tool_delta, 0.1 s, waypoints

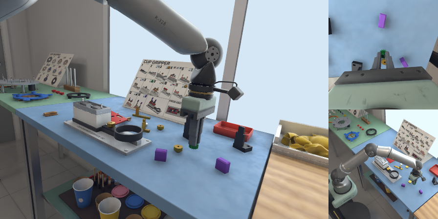R 99 193 448, 0 100 1, -60 0 -80, 12. Base. Camera 246, 2 25 97, 100 -8 0

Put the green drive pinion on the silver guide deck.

R452509479499501500488 B500500500
